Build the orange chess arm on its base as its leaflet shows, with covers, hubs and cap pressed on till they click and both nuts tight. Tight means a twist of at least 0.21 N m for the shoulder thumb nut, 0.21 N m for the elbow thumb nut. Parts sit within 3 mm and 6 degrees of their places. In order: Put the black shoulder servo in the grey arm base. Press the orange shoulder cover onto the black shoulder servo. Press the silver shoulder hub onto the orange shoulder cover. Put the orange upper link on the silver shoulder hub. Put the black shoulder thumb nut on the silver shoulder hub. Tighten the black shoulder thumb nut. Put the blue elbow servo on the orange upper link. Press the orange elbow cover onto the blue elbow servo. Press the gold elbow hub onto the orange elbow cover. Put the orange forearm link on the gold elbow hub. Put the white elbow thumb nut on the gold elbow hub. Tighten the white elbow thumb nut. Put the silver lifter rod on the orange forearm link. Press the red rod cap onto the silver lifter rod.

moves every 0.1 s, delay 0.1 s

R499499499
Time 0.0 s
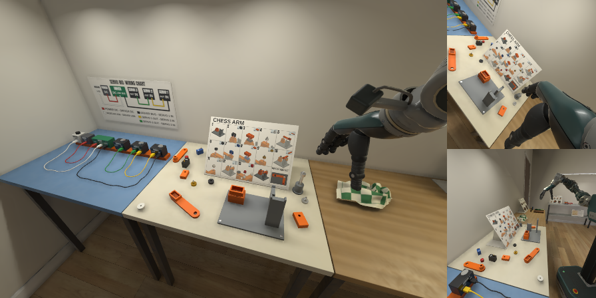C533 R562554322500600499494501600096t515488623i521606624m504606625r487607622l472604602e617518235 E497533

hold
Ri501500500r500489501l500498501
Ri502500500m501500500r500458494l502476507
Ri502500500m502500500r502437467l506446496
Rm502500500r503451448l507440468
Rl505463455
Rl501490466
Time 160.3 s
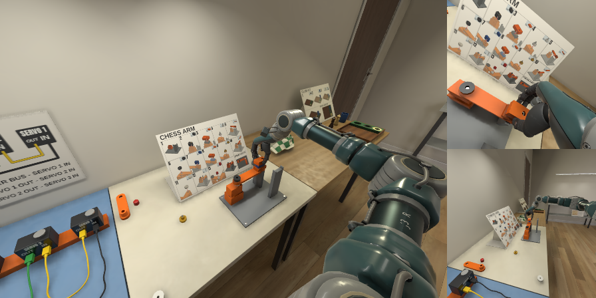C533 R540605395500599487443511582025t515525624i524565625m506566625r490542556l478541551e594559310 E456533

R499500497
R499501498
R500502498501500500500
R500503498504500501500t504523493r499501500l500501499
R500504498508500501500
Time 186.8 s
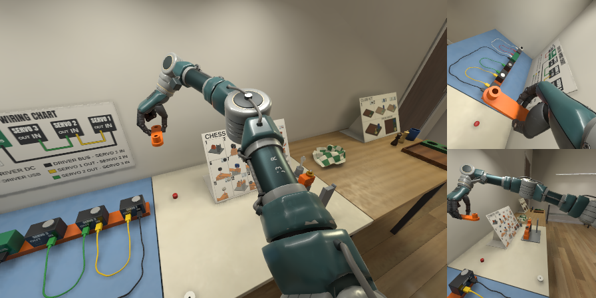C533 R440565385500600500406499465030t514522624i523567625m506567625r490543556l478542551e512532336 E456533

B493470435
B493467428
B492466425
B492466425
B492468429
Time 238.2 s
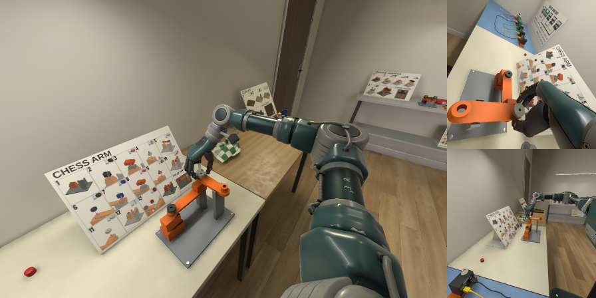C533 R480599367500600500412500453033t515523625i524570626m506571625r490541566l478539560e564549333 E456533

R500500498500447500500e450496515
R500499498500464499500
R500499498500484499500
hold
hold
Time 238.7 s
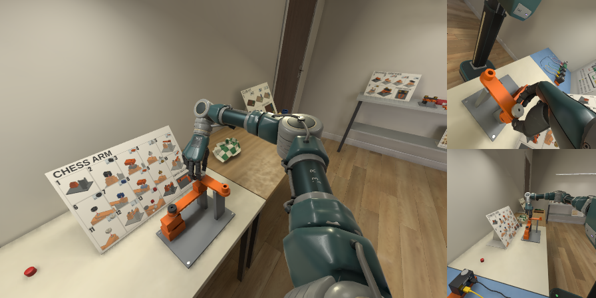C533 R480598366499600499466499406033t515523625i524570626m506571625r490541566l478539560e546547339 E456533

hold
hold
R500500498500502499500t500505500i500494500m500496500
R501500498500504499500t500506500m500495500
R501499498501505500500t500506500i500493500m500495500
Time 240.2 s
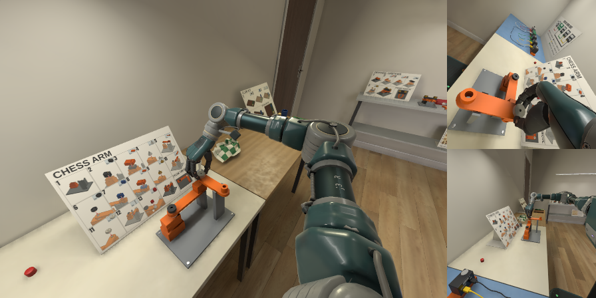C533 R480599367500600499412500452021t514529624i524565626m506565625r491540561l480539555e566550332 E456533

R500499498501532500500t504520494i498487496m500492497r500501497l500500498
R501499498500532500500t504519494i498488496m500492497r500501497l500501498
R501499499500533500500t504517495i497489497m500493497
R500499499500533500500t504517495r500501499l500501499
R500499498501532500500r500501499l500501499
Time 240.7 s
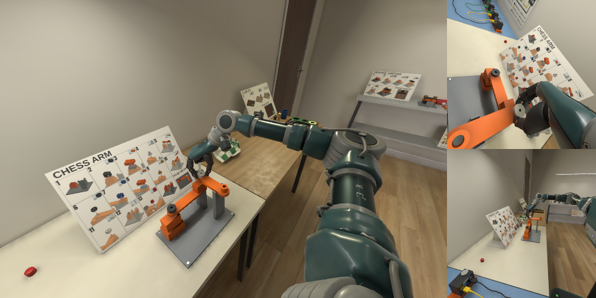C533 R481599367501600499400501504021t515529624i525565626m506565625r490541557l479540552e574552328 E456533

R500499498501532500500
R500499498500532500500t503518494i498488496r499501499l500501499
R500499499500533500500e500498499
R500499499500533500500t504519494m500492497
R501499499500533500500t505521493i498487496m500491496r500501500
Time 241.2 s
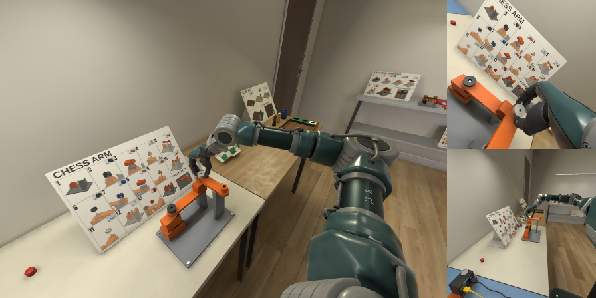C533 R481599367500600499422501563021t513528624i524565626m506565625r490542556l478541551e577552326 E456533

R501499499500531500500t506524492i498486496m500489496
R500499499501524500500t507527490i497484495m499488495e492492505
R500499499500492500500t508529489m499487494
Rt510529489
hold
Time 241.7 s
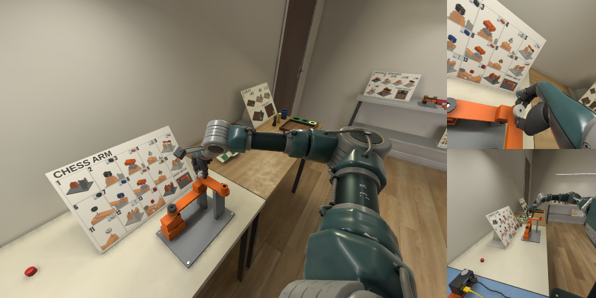C533 R481599367500600499439501579021t513529624i525564626m506565625r490543556l478542551e577551326 E456533

Ri497483494m499488495
hold
R500499498500502500500
R500499498500508500500t506528489
R500499498501513500500t506527490i496484494
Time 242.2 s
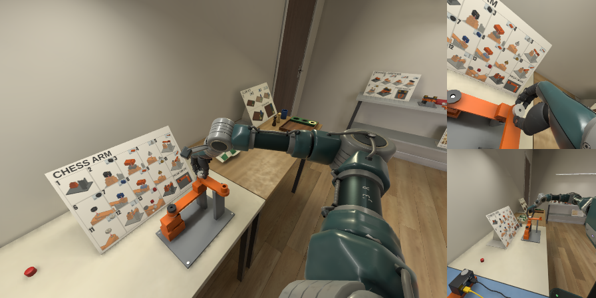C533 R481599367500600498439501580020t514529624i525565626m505564624r490543556l478542551e576551326 E456533

R500499498501516500500
R501499499500517500500
R501499499500517500500t510526491i497485495m500488495
R501499499500516499500
R501499499500516499500t512525491
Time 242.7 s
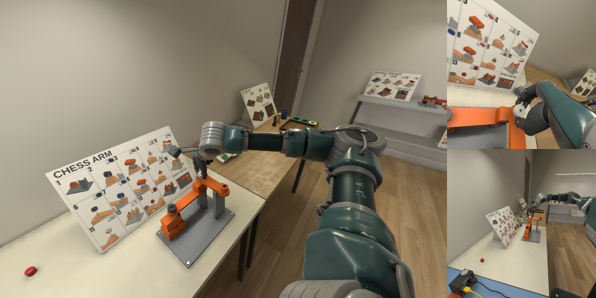C533 R481599367499600499466501594020t511529624i525564626m506565625r490543556l478542551e572549329 E456533

R501499499500515500500
R501499498500511500500
R501499498500508500500
R500499499500499500500t513524492
hold
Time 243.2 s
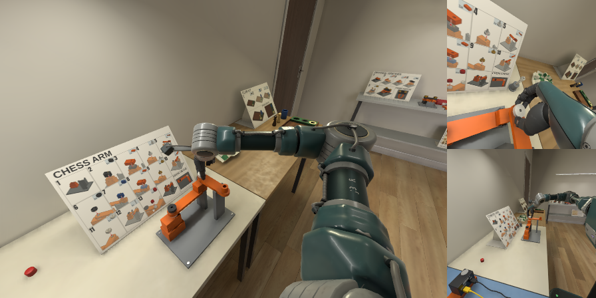C533 R481599366499600499480501598020t511529624i526564626m506565625r490543556l478542551e569548330 E456533

hold
hold
Rt512525491i496485495m500489496
hold
R500499498500505500500
R500499498500509500500
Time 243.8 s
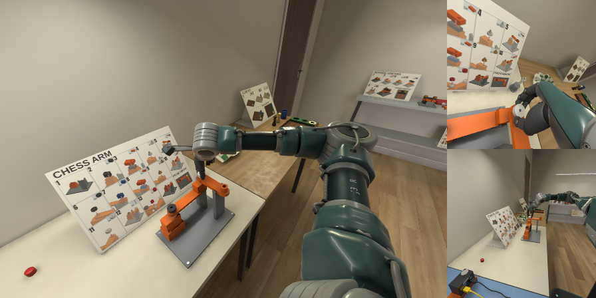C533 R481599367499600499479501598021t513529624i525564626m507565625r490543556l478542551e569548330 E456533

R500499498501511500500t512524492
R501499498501510500500
R501499498500507500500
Rt513524492i496485495
hold
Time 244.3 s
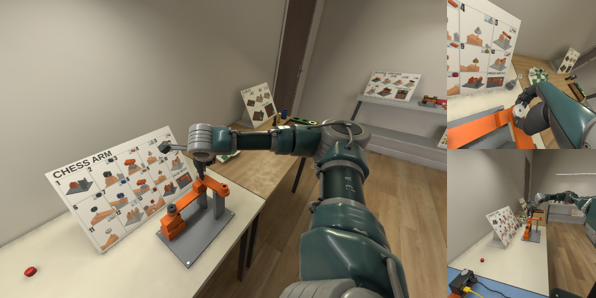C533 R481599366499600499493501600021t513528624i525564626m507565625r490543556l478542551e566547332 E456533

hold
Rt507513497i498491498m499494498
Rt500501500i500499500m500499500
Rt499499500i500501500m500501500
Rt500499500m500502500
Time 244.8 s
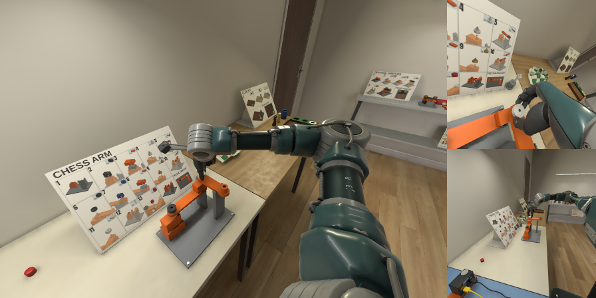C533 R481599366499600499493501600024t513527625i525566626m507565626r490543556l478542551e566547332 E456533

Rt500498500i500501500m500503500
Rt500498500i500502500m500503500
Rt501493500i500508499m500507500r500499502l500499501
Rt502492500i499509499m500507500r500500504l501498505
Rt502494500i499506500r500499504l500499504
Rt501498500i499502500r500497504l501498504
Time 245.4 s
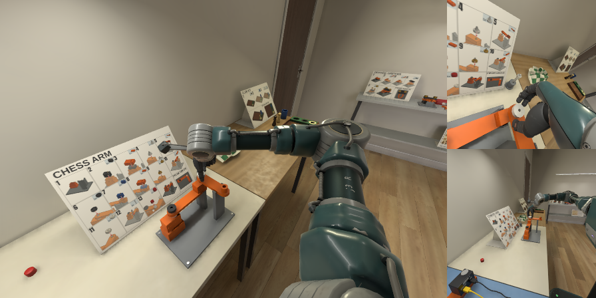C533 R481599366499600499493501600041t514519625i524575626m507574626r490543559l478540554e566547332 E456533

Rr500497504l501499504
Rr500499505l501500504
hold
Rr500500502
Rr500500501
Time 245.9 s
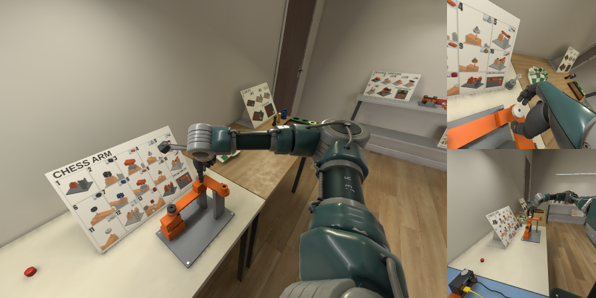C533 R481599366499600499493501600042t515518625i524576626m507575626r490540565l479539559e566547332 E456533

R500498499
R500493499
R500485499
R498479504500495500500
R496475514500483500500
R494483526500473500500
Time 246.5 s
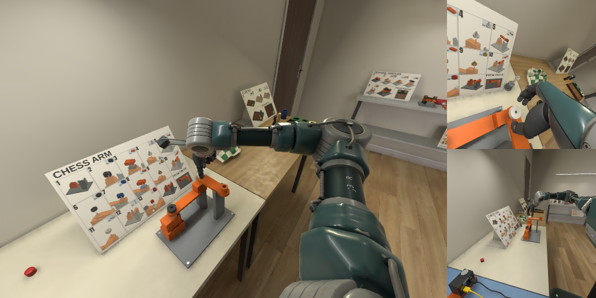C533 R481594367499600499491501600042t515518625i524576626m507575626r490540566l479539559e566546332 E456533

R493500536501466500500
R492514541501463500500e501504500
R492519542501463501500
R492518540501465501500
R492518538501467501500
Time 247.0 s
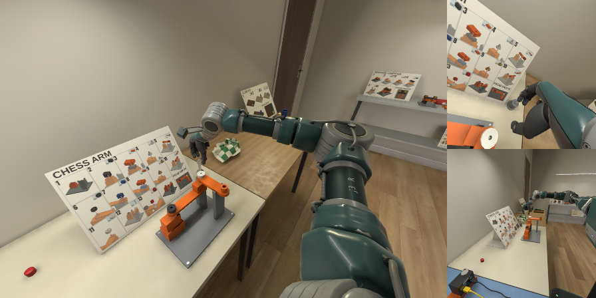C533 R477595386500600498437502577042t515518625i524576626m507576626r490540566l479539559e567548331 E456533

R492517537501468501500
R493517534501469501500
R494519530501470500500
R495519521501475500500
R497518510501484501500
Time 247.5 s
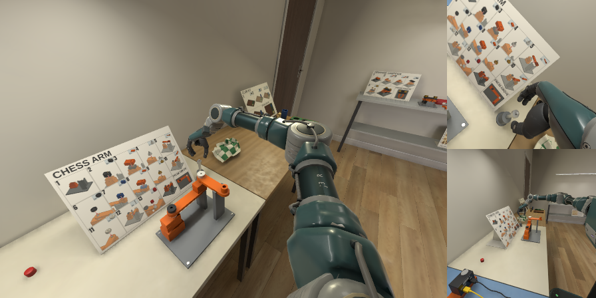C533 R473604405500600498405501530042t515518625i524576626m507576626r490540566l479539559e549552338 E456533

R499511502501492501500
R501504499
hold
hold
hold
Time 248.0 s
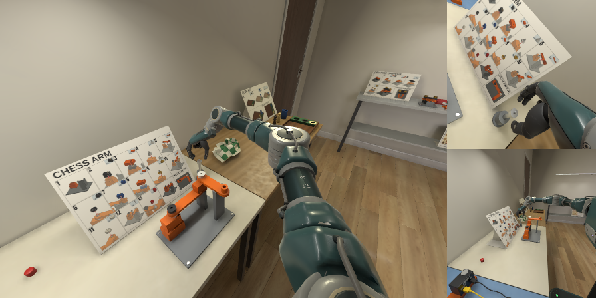C533 R472609408499600499401499515042t515518625i524576626m507576626r490540566l479539559e542556340 E456533

R500505498501499500500t500504500i500496500m500496500
R500510498t500506500i500494500m500494500
R501513498t500506500i500494500
R500513498t500506500i500494500m500494500
R500510498t500505500i500494500m500494500
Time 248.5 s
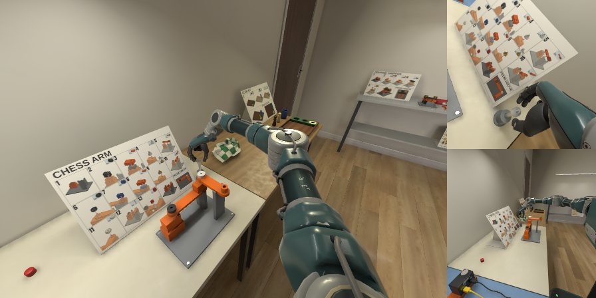C533 R472614408499600499401499514031t515524625i524569626m507570626r490540566l479539559e542558340 E456533

R500505498t500505500i500494500m500494500
R500501498t500505500i500494500m500494500
R500500498t500505500i500494500m500494500
Ri500494500m500494500
Rt500506498i499497499m499498499
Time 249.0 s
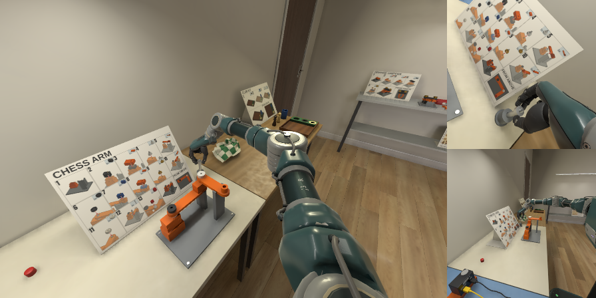C533 R472616408499600499401499514017t515529625i524561626m507561626r490540566l479539559e542559340 E456533

Rt501514496i499495498m499496497r500500498l500500498
Rt502522492i498492496m499493495r500500497
Rt502521492i498490496m500491495r500500497l501500497
Ri498489496m500490496r500500497
Rt502519493i498488496r500500497l501501498
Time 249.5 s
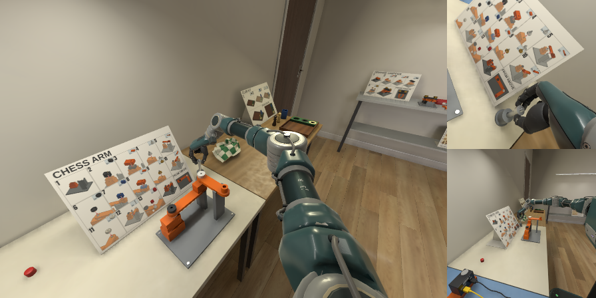C533 R472617408499600499401499514014t515532624i524561625m506561625r490540562l479539556e541559340 E456533

Rr500500497l500500498
Rr500500497l500500498
hold
R500494498r500501497l500501498
R500486498
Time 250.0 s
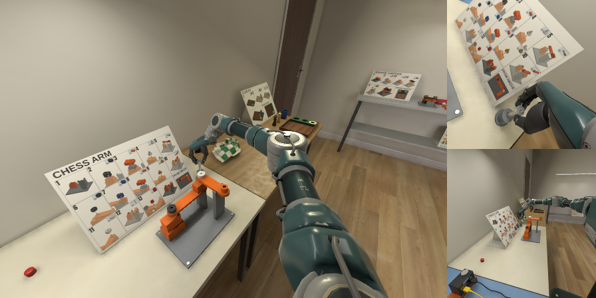C533 R472617408499600499401499514014t515532624i524561625m507561625r490540559l479540554e542559340 E456533

R500473498
R501459497500500499500r500501499l500501499
R503449492500500498500
R507445483500500496500
R513447472499500495500r499501499l500500499e522477493
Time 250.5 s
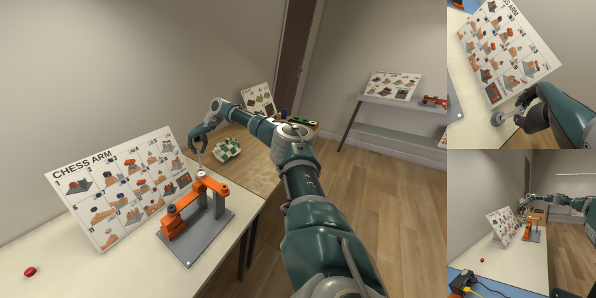C533 R474595405502600499401502514014t515532624i524561625m507561625r490541557l478542552e545551339 E456533

R518453463499500495500e531481490
R520462455499500495500e535488488
R521470449498500495500e536494486
R521477446498500495500
R521480444498500495500
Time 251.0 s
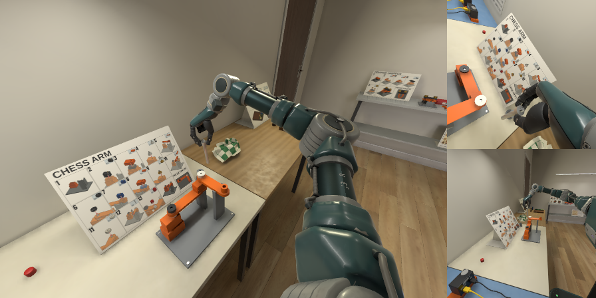C533 R484576382510599498402511514014t515532624i524561625m507561625r490542556l478542551e564545332 E456533

R521481443498500495500
R521481443498500495500
R520484446498500496500
R518488450498500496500
R513497462498500496500
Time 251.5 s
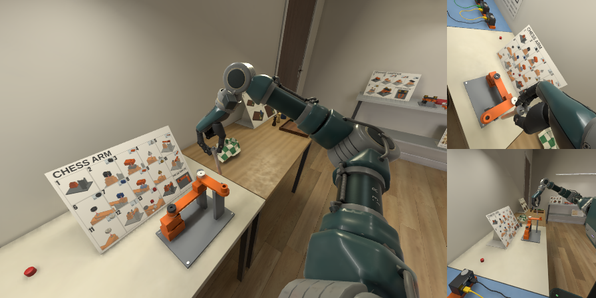C533 R495568357517598497403518515014t515532624i524561625m507561625r490542556l478542551e576548326 E456533

R506507479
R502511492
R500507497
R500502498
hold
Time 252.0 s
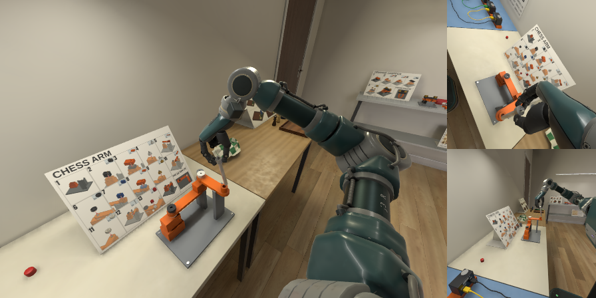C533 R498571350520598495403521514014t515532624i524561625m507561625r490542556l478542551e580551323 E456533

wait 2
R499501498501499501500t503520494r500501500
R499503497
R499504497501500501500
R500504497
R500503498
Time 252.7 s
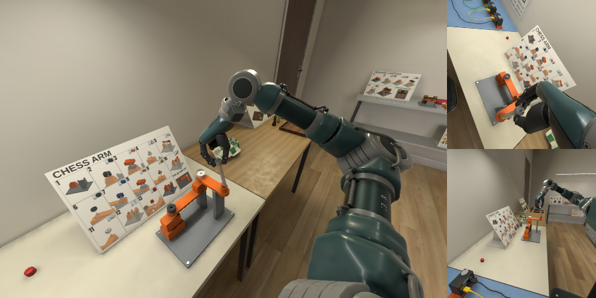C533 R497572349519598497403519514014t515532624i524561625m507560625r490543556l478541551e581552323 E456533

hold
R498500499
R497500499
R496500499
R498499499501500501500
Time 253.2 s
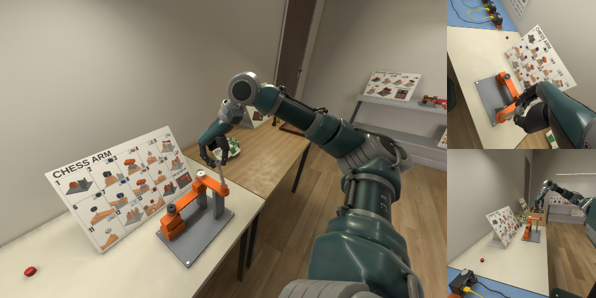C533 R496573349519598496403519514014t515532624i524561625m507560625r490543556l478541551e581552323 E456533

R504499497502500506500
R510499496502500511500
R514500496502500513500
R513501497502500512500
R507501498501500507500
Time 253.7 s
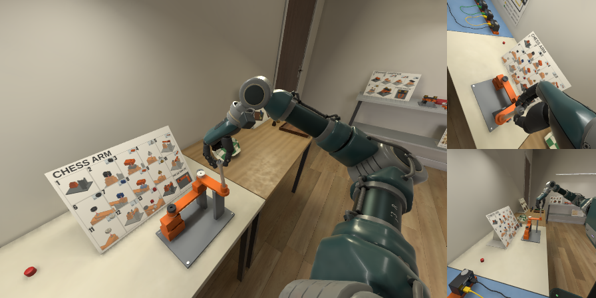C533 R500574349504600499401505514014t515532624i524561625m507560625r490543556l478541551e589558316 E456533

R502500498500500503500
hold
hold
R502506498500500501500
R503515498500500502500
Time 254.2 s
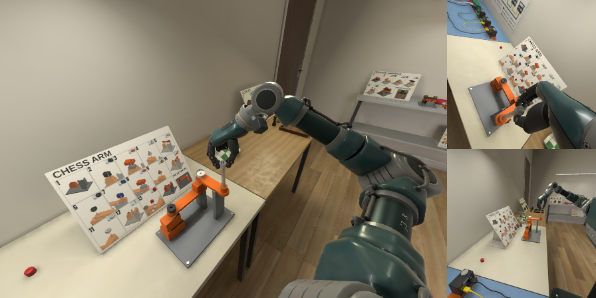C533 R501574349500600500401500514014t515532624i524561625m507560625r490543556l478541551e591559314 E456533

R503527498
R501534498e509511488
R500536498
R500531498
R501523498
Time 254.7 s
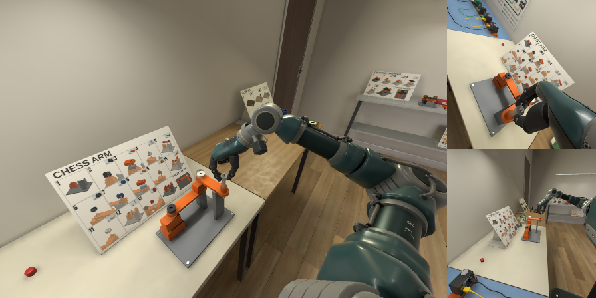C533 R501588349498600500401498514014t515532624i524561625m507560625r490543556l478541551e594563310 E456533

R500514498
hold
R500502498
hold
hold
R500499499500500500500
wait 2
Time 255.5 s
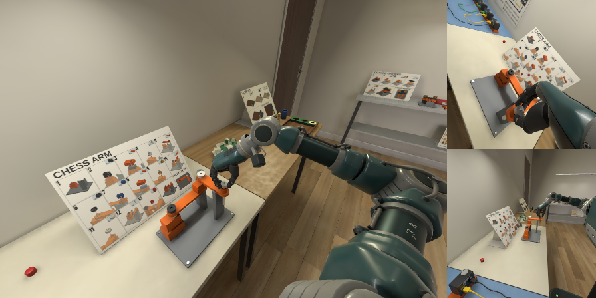C533 R501595349498600500401498514014t515532625i524560625m507560625r490543556l478541551e595564308 E456533

hold
R500501498t502512496i499493498m500495498
Rt500502500i500499500m500499500
R500502498t500499500i500501500m500501500
Rt500499500i500502500m500502500
Rt500499499m500503500
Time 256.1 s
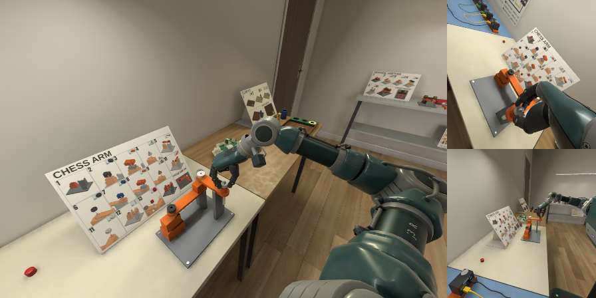C533 R501595349497600500401497515017t515529625i524562626m506561624r490543556l478541551e596564308 E456533

Rt500498500i500503500m500504501
Rt500493500i500507500m500509502r500499502l500499502
Rt500489500i499512500m500516501r500499504l500499503
Rm500511500r500497505l501498506
Rt500495500m500505500r500499506l501500504
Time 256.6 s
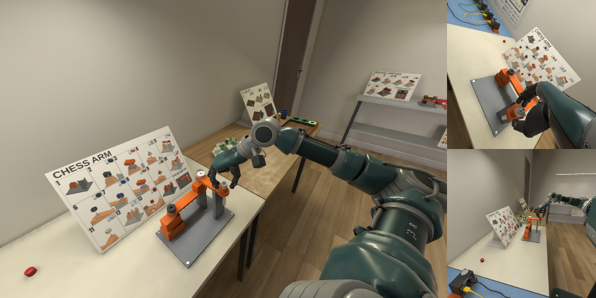C533 R501595349498600500401498514040t515519625i524574626m506575625r490541560l478540554e596564308 E456533

Rl501500502
Rr500501503l500500502
Rr500500502
Rr500500502l500500502
hold
R500498498l501500501
R499494498
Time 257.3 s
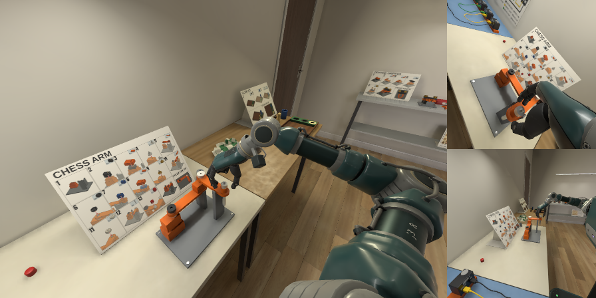C533 R501595349498600500401498515043t515518625i523575626m506576626r490541566l478540559e596564308 E456533

R499486499r500499500
R494479495l500499501
R481475486
R466481477500500499500
R454498470
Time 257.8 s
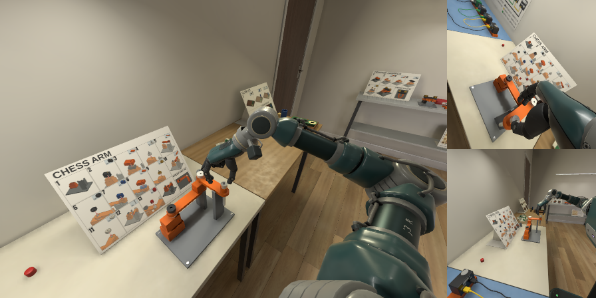C533 R496586345498600500401498515043t515518625i523575626m506576626r490540566l479539560e593562311 E456533

R448514466
R447521464
R446521464
R445520466e454479530
R443520468e446479530
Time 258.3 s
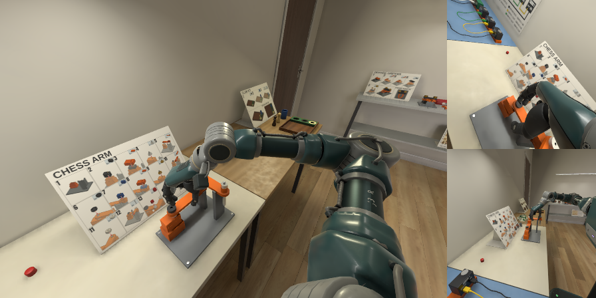C533 R469594328499600500401499515043t515518625i523575626m506576626r490540566l478539560e578553325 E456533

R442519471500500500500
R441519473
R439518478
R438517481e429496512
R437517484e428499505
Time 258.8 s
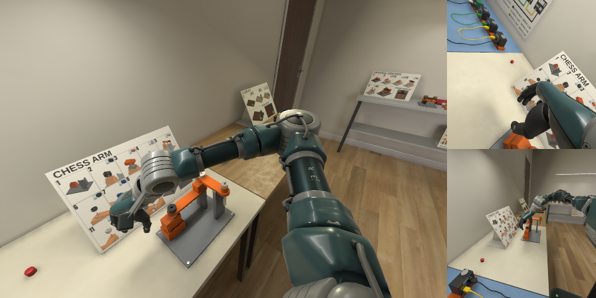C533 R439604315500600499401500515043t515518625i523575626m506575626r490540566l478539560e544545339 E456533

R436516487e432503500
R436516490e433507494
R435515493e438508490
R435515494
R435514494501500500500
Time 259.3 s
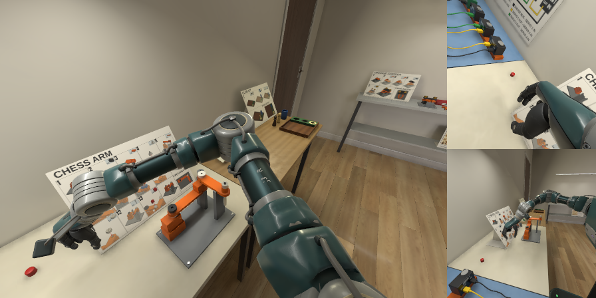C533 R405612309500600499401500515043t515518625i523575626m506575626r490540566l478539560e508546338 E456533

R435514494
R435514494
R435514494e444518464
R438517495
R448525496
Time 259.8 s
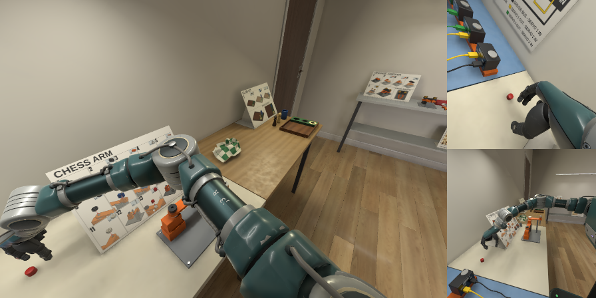C533 R372620306501600499401501514043t515518625i523575626m506575626r490540566l478539560e478554324 E456533

R463530497
R481528499e481532476
R494520501e495526489
R500511503
hold
